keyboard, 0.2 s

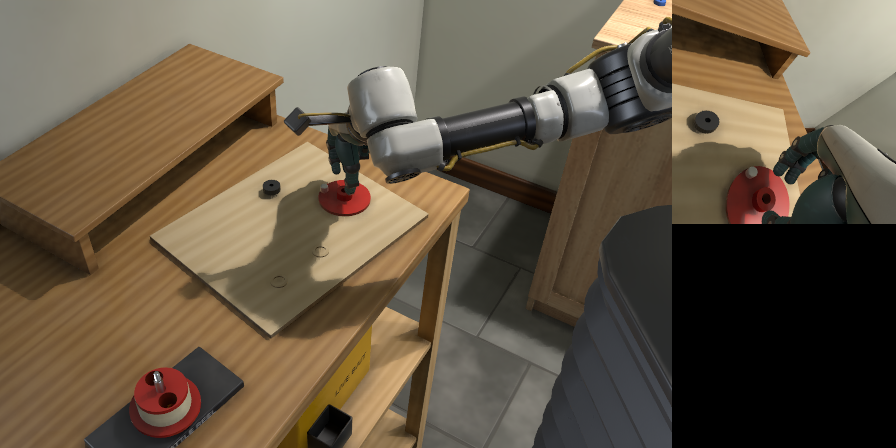R 18 676 834, 0 100 0, -24 0 97, 34, tips 15 22 124, 24 72 125, 6 71 125, -10 40 66, -22 39 60. Camera 1548, 0 68 73, 100 -1 0

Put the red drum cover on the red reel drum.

> x1
